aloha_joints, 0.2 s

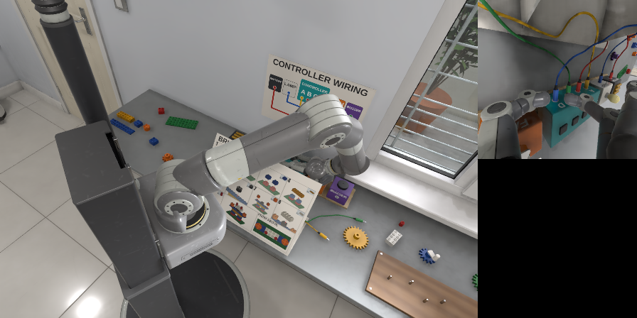R joints 25 55 20 93 -3 68 -157, 566 46 68, -26 55 -80, -36 71 60, 23, tips 0 -24 158, 30 123 158, 0 22 160, -30 122 159. Torso joints 733. Base. Camera -70 -451 992, 39 56 -73, 85 -52 5
[0.435, 0.959, 0.348, 1.619, -0.047, 1.184, -2.734, 0.15, 0.000, -0.024, 0.158, 0.030, 0.123, 0.158, 0.000, 0.022, 0.160, -0.030, 0.122, 0.159, 0.733, 0.000, 0.000, 0.000]

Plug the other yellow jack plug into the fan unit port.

[0.427, 0.851, 0.317, 1.689, -0.022, 1.107, -2.639, 0.14, 0.000, -0.024, 0.158, 0.030, 0.124, 0.158, 0.000, 0.021, 0.160, -0.030, 0.124, 0.157, 0.733, 0.000, 0.000, 0.000]
